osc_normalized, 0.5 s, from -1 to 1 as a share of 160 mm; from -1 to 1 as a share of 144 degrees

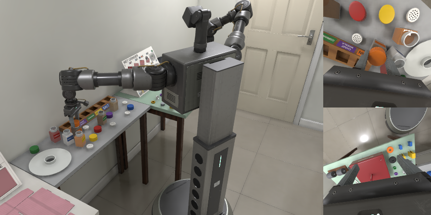R 370 -370 262, 0 1 -100, -31 95 0, 110. L 479 550 99, 0 0 -100, -64 77 0, 46. Base. Camera -904 927 996, 70 -51 -51, -59 -81 0

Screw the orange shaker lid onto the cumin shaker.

[0.000, 0.000, 0.000, 0.000, 0.000, 0.000, -1.00, -0.001, 0.001, -0.003, 0.002, -0.002, -0.305, 0.40, 0.000, 0.000, 0.000]
